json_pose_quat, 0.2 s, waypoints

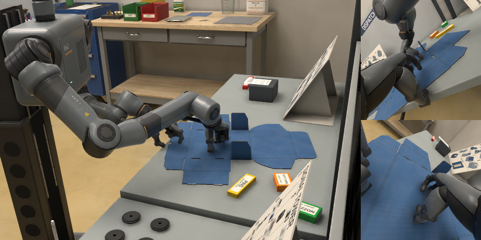R 577 33 800, 1 1 -100, 35 94 1, 22, tips 17 20 106, 26 73 107, 6 44 75, -13 40 67. L 421 26 819, 34 -5 -94, -93 14 -35, 37, tips 17 -10 114, 27 -83 115, 6 -44 75, -13 -40 66. Base. Camera 620 -1231 1477, -12 91 -41, 99 11 -5
{"right": {"position": [0.577, 0.033, 0.800], "rotation": [0.003, 0.180, 0.984, 0.003], "gripper": 0.022, "thumb": [0.017, 0.020, 0.106], "index": [0.026, 0.073, 0.107], "middle": [0.006, 0.044, 0.075], "ring": [-0.013, 0.040, 0.067]}, "left": {"position": [0.421, 0.026, 0.819], "rotation": [0.115, -0.640, 0.748, -0.133], "gripper": 0.037, "thumb": [0.017, -0.010, 0.114], "index": [0.027, -0.083, 0.115], "middle": [0.006, -0.044, 0.075], "ring": [-0.013, -0.040, 0.066]}, "base": [0.000, 0.000, 0.000]}

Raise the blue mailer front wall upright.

{"right": {"position": [0.576, 0.031, 0.779], "rotation": [-0.002, 0.181, 0.984, -0.001], "gripper": 0.020, "thumb": [0.017, 0.022, 0.107], "index": [0.026, 0.070, 0.108], "middle": [0.006, 0.044, 0.073], "ring": [-0.013, 0.040, 0.065]}, "left": {"position": [0.425, 0.028, 0.814], "rotation": [0.112, -0.642, 0.747, -0.132], "thumb": [0.018, -0.010, 0.114], "index": [0.028, -0.083, 0.115]}}
